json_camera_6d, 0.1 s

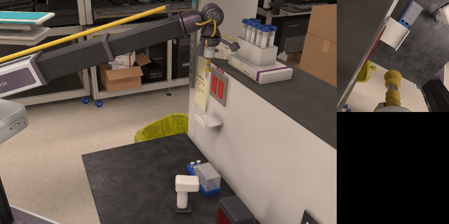R 140 -145 1153, -1 87 49, -37 45 -81, 40. Camera 873, 1 -87 -49
{"arm": {"position": [0.140, -0.145, 1.153], "rotation": [0.927, 0.190, -0.323, -0.374, 0.454, -0.808], "gripper": 0.040}}

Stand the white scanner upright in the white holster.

{"arm": {"position": [0.131, -0.114, 1.143], "rotation": [0.954, 0.161, -0.254, -0.300, 0.465, -0.833], "gripper": 0.040}}
